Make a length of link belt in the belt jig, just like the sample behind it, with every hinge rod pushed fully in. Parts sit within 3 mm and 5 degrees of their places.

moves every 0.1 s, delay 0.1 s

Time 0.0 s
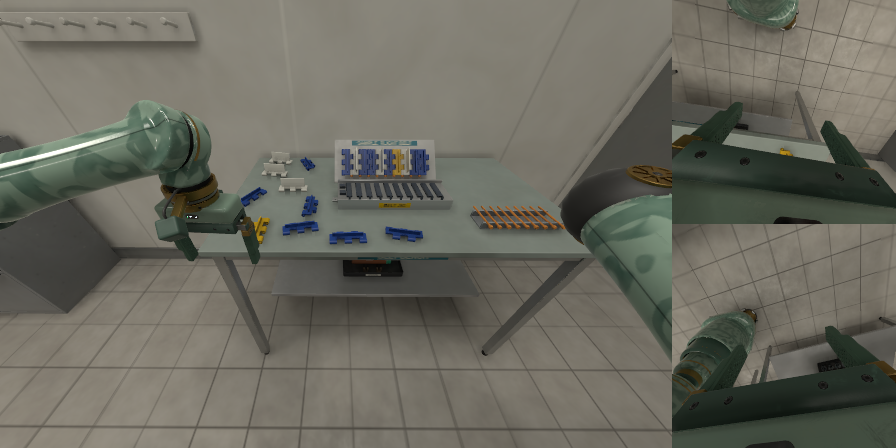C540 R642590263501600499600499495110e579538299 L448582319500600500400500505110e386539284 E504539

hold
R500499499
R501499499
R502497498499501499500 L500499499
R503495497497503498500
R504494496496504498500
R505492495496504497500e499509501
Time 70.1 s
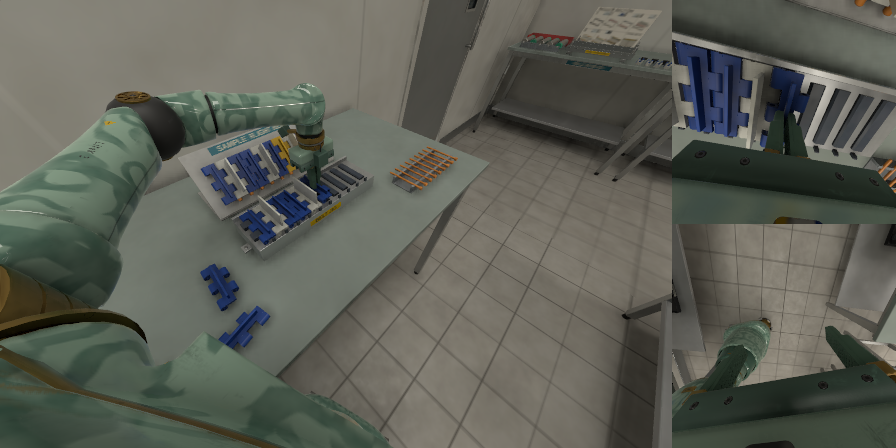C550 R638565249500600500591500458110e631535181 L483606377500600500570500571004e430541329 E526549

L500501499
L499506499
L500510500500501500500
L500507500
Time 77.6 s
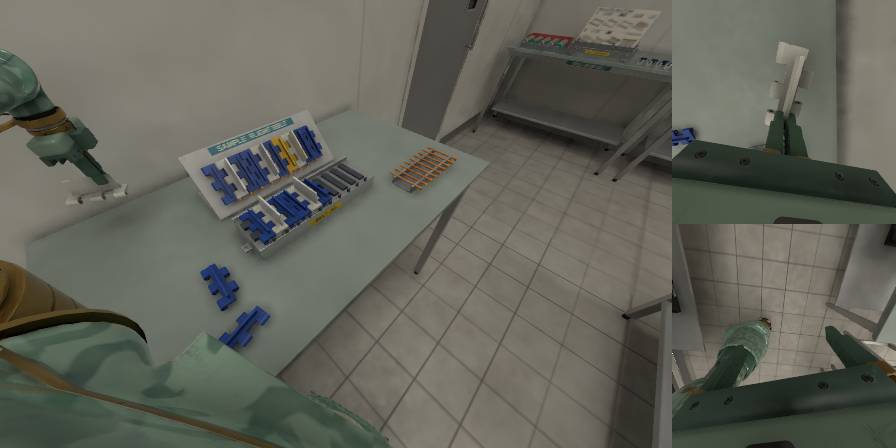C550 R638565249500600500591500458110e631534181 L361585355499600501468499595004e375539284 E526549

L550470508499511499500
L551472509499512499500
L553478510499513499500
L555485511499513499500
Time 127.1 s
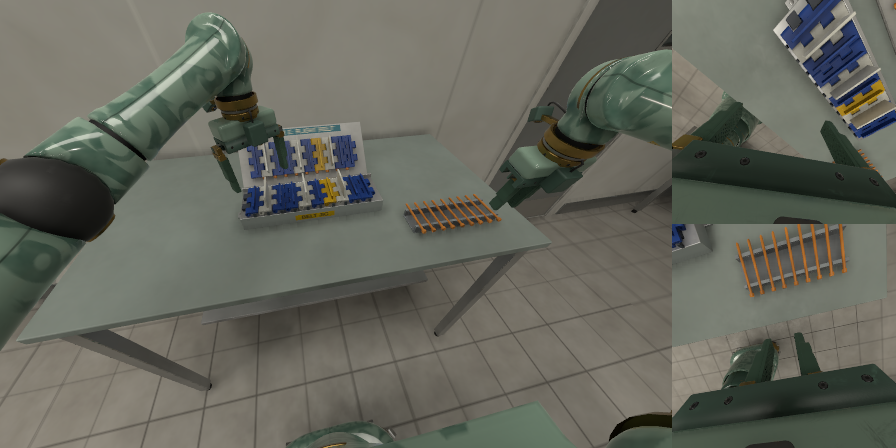C547 R584579337496597522598499521030e633537271 L456572351506600495563500577110e426538290 E489546

R463531526518500504500 L465482498498466496500
R466531523517499504500 L465481499498466495500
R470532519515499504500 L466482499499467495500
R478533513511499504500 L469484499500471496500
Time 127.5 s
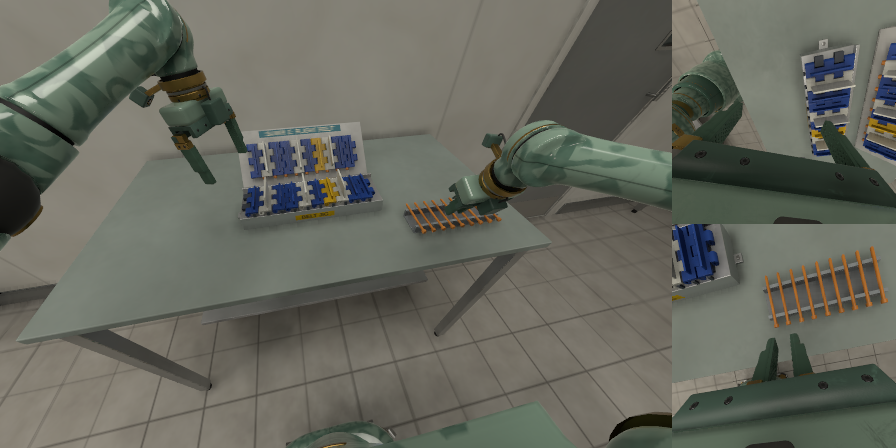C547 R568593348491589545598499520019e629540278 L441565351515599498515500599110e414533286 E489546

R485533508507499503500e493508511 L473487499500476496500
R492529504504500501500 L485491499500486498500
R496524502503500500500
R499514500
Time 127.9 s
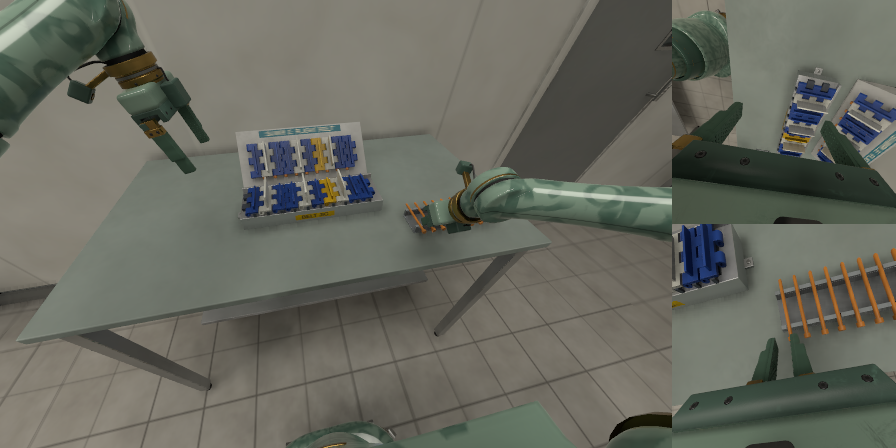C547 R561607352488583555598500521019e626544283 L430559350520598504480500598110e406530282 E489546

L501500500500500500500
hold
hold
R500500500
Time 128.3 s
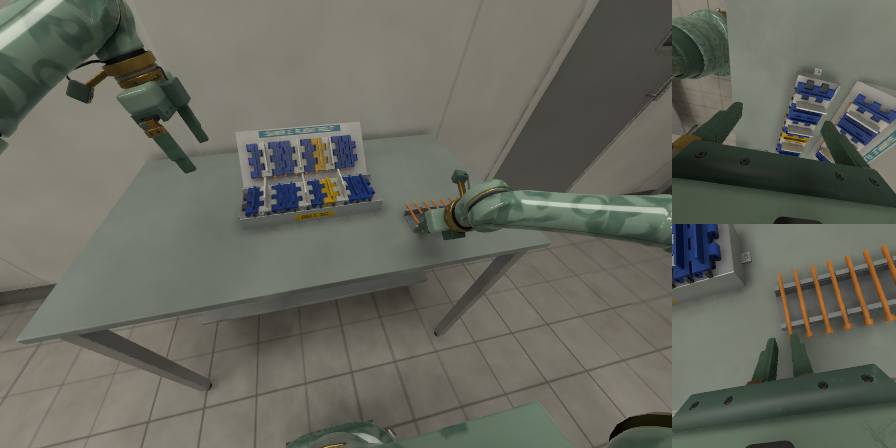C547 R561611352488582556598500521019e626546284 L430559351519598504479500598110e406530282 E489546

hold
hold
L501499499
hold
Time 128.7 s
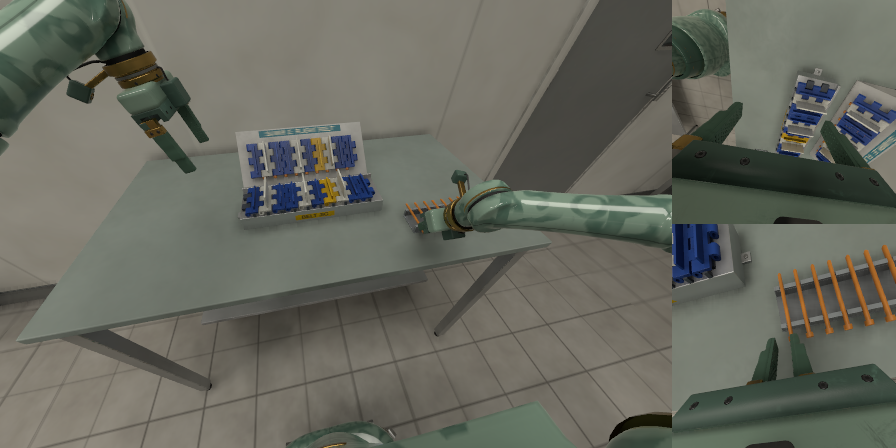C547 R561611352488582556598500521019e626546284 L430559351519598504479500598110e406530282 E489546

L500499499
hold
hold
R508502502
R517504504
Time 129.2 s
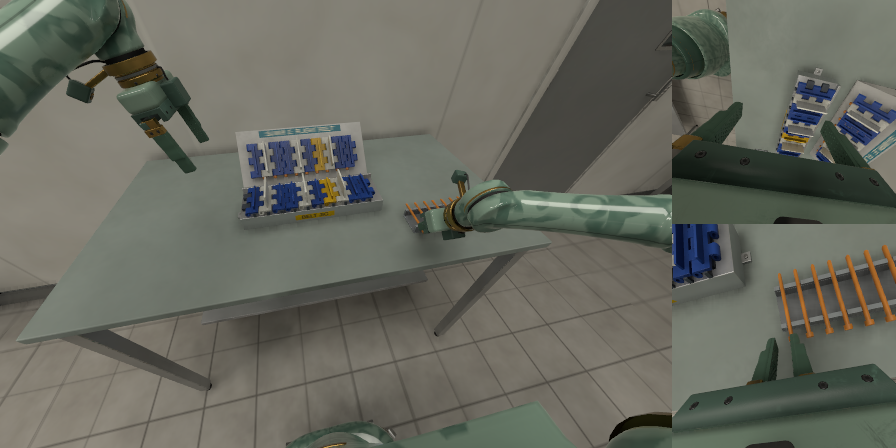C547 R561611353488582556598500521019e626546284 L430559350519598504479500598110e406530282 E489546

R522505505
R522505505
R522505505
R521506505499500500500
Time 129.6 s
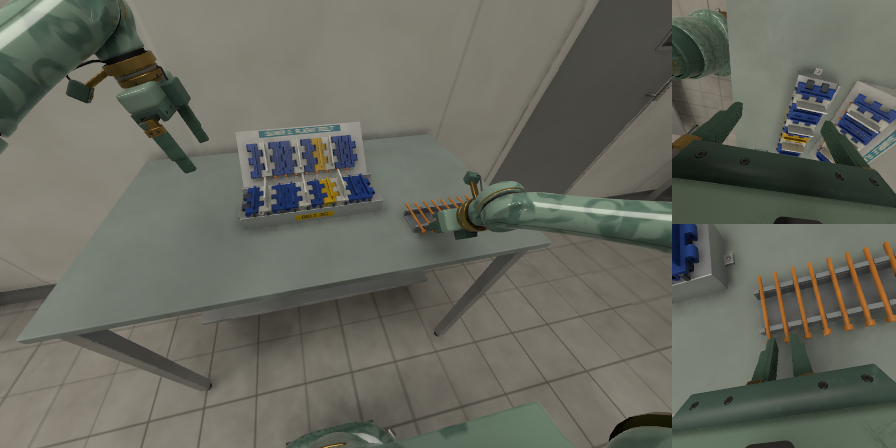C547 R570614355488582556598500521019e628546280 L430559350519598504479500598110e406530282 E489546

R519508504
R515510503
R508512502
R502513500
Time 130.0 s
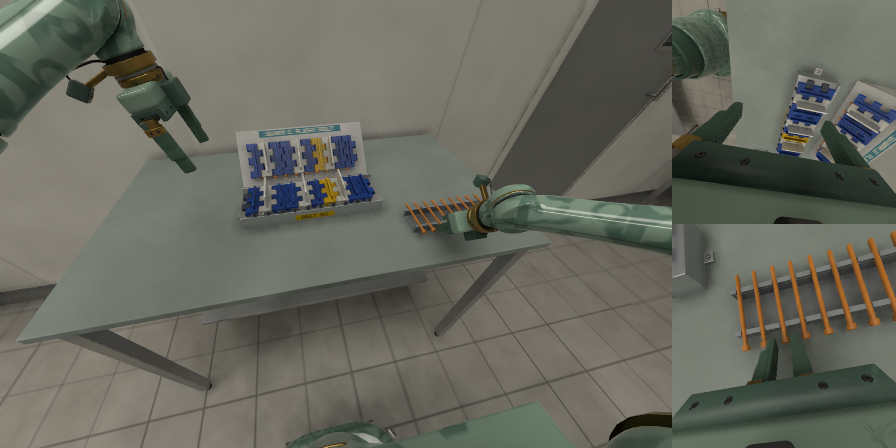C547 R577617357488582555598500521019e630546277 L430559350519598504479500598110e406530282 E489546

R500508500
hold
R500500499
hold
R500500499500500500481
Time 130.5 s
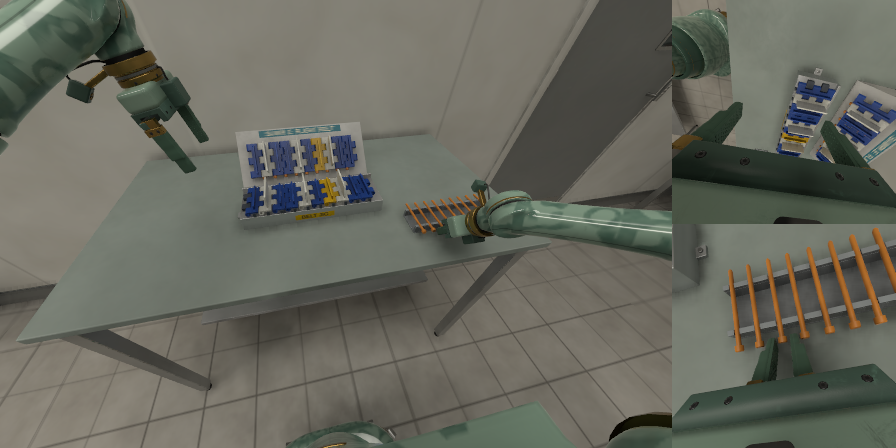C547 R578621357488582555598500521019e629547278 L430559350519598504479500598110e406530282 E489546

hold
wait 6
R499499499
hold
hold
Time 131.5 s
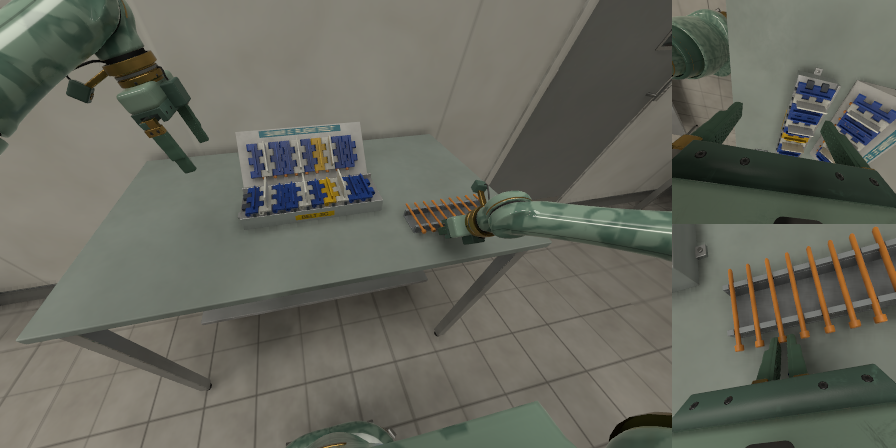C547 R578621357488582555598500521010e629547278 L430559350519598504479500598110e406530282 E489546

R499489499
R496480498
R482481495
R465487493
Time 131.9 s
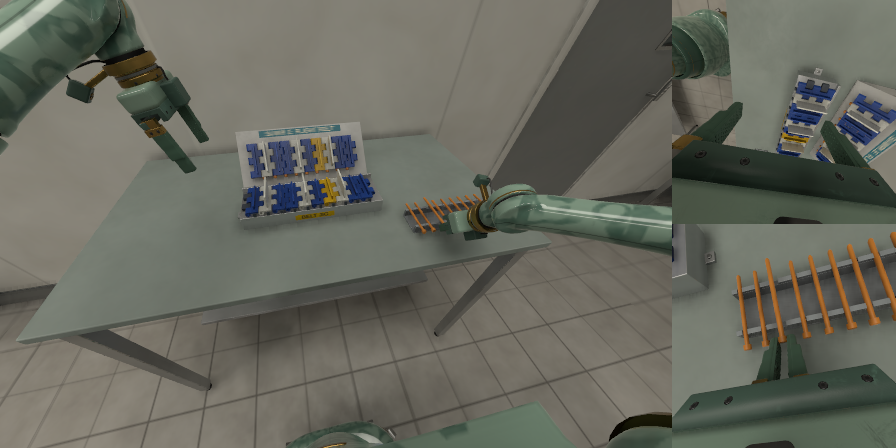C547 R576616356488582555598500521010e630546277 L430559350519598504479500598110e406530282 E489546

R451494490e484501526
R444498489e478501533
R443499488e472504536
R444500487e469506535
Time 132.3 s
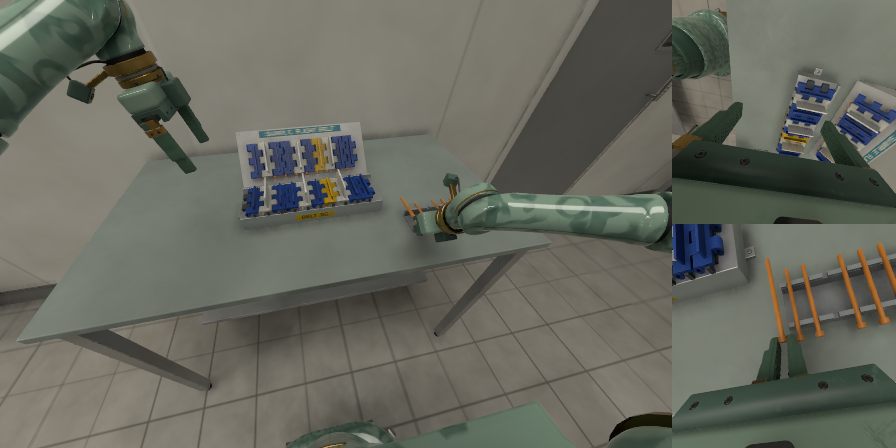C547 R557614353488582556598500521010e623547287 L430559350519598504479500598110e406530282 E489546

R443501487500500501500e464506535
R443500487
R443500487
R443500488
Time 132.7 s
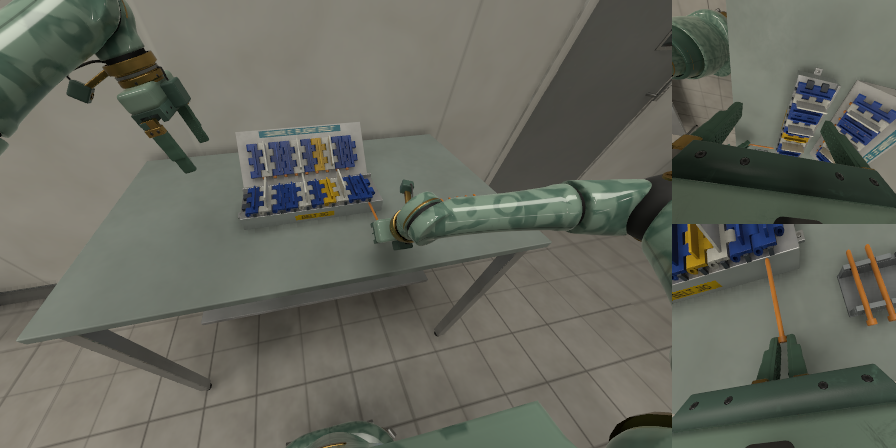C547 R529614346488582556598500521010e607549302 L430559350519598504479500598110e406530282 E489546

R443500488e447504526
R443500487e444503522
R443500487e443503517
R443500487
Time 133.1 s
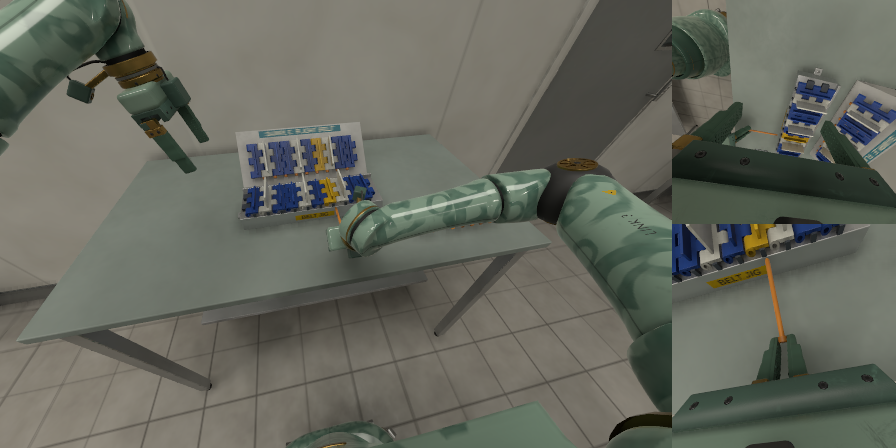C547 R504614341488582556598500521010e584552314 L430559350519598504479500598110e406530282 E489546

R444499487
R444500487
R443500487
R444499487
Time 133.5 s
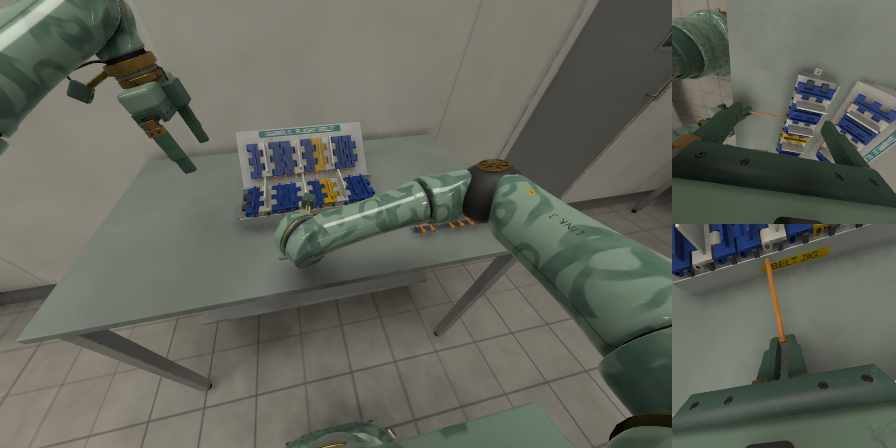C547 R479615335488582556598500521010e558554317 L430559350519598504479500598110e406530282 E489546

R451499489e451501491
R457499491
R467499493
R477499495
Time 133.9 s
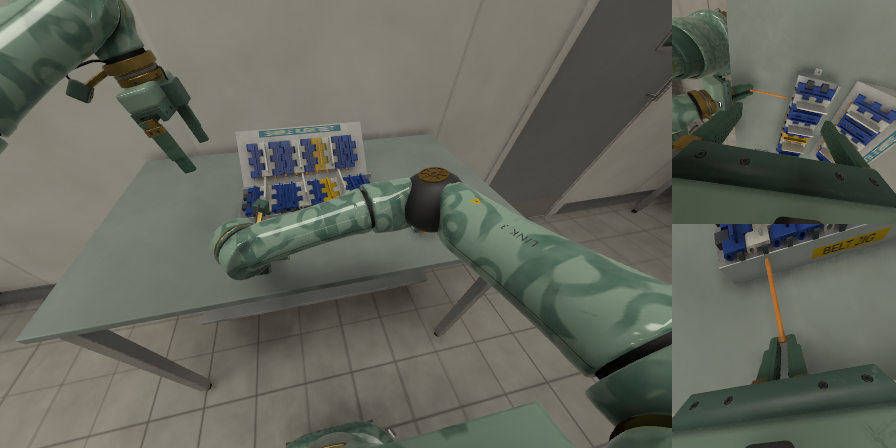C547 R458614331488582556598500521010e536555312 L430559350519598504479500598110e406530282 E489546

R488499498
hold
hold
hold
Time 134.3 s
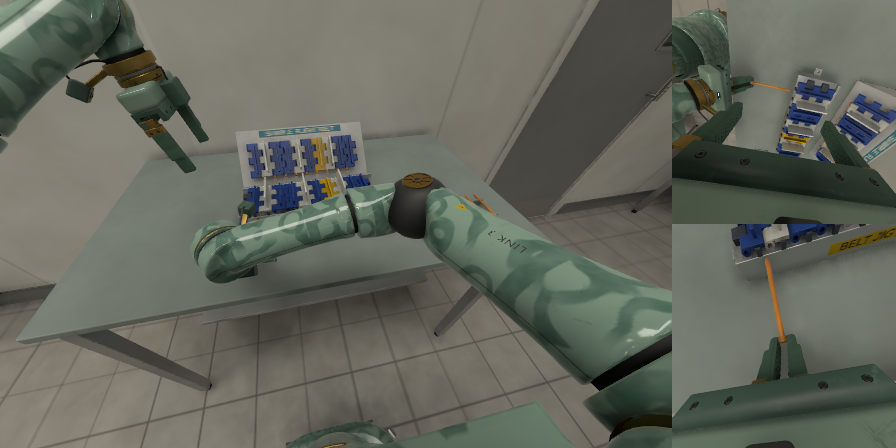C547 R453614330488582556598500521010e530556310 L430559350519598504479500598110e406530282 E489546

hold
hold
R503499506500501500500
R504499512
R503499509
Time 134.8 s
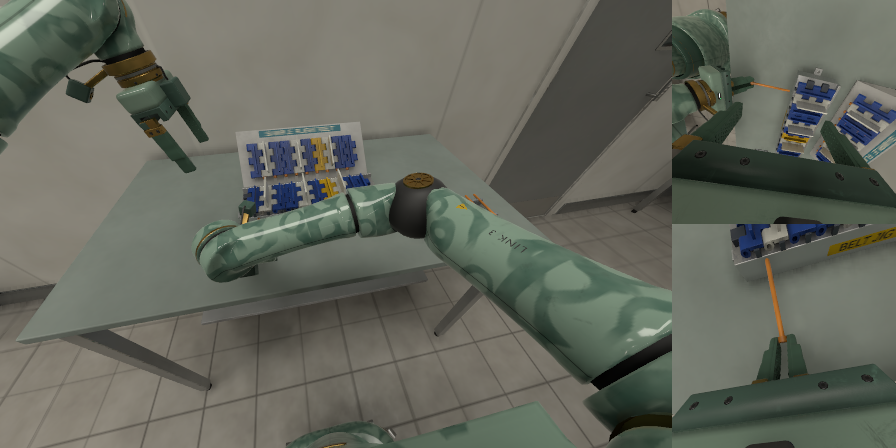C547 R454614331488582556598500520010e531556310 L430559350519598504479500598110e406530282 E489546

hold
hold
hold
R499499503
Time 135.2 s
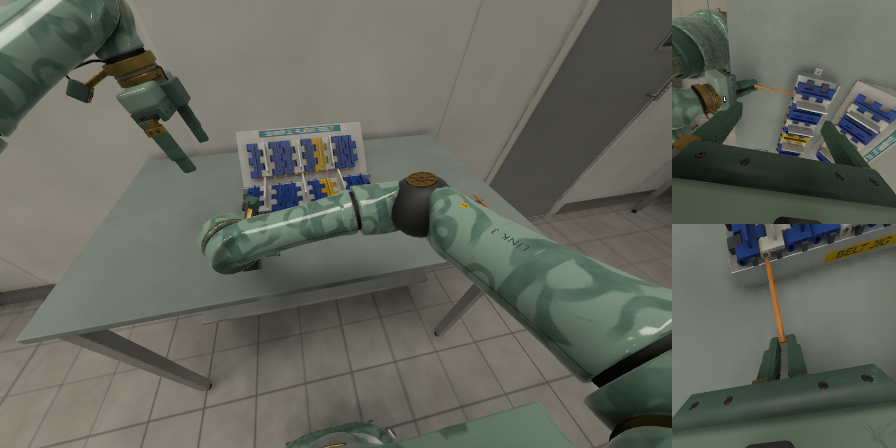C547 R455614333488582556598500520010e532556310 L430559350519598504479500598110e406530282 E489546

R499499507
R498499509
R498499510501500500500
R497499513
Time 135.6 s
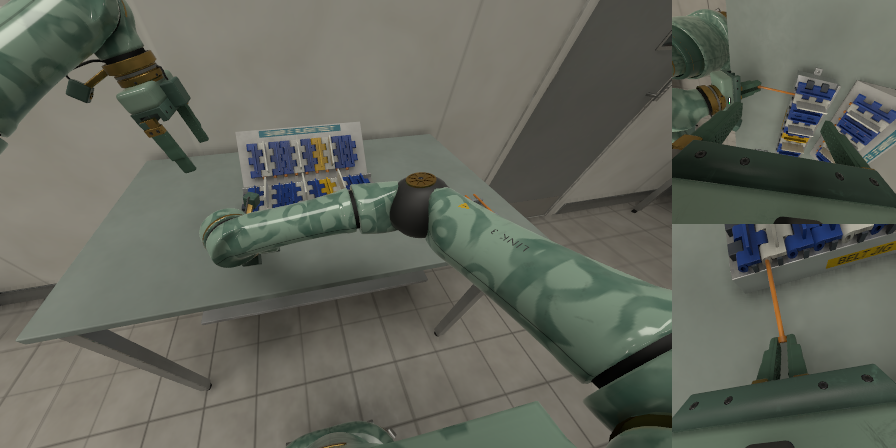C547 R454614337489582556598500520010e531556310 L430559350519598504479500598110e406530282 E489546

R497499516
R497499517
R497499516
R498499509
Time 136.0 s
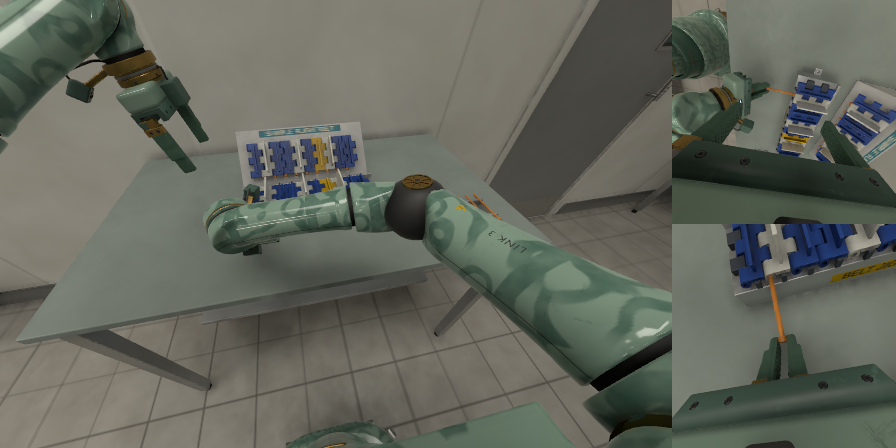C547 R452614344489582556598500520010e530556309 L430559350519598504479500598110e406530282 E489546

hold
R500499500
hold
hold
hold
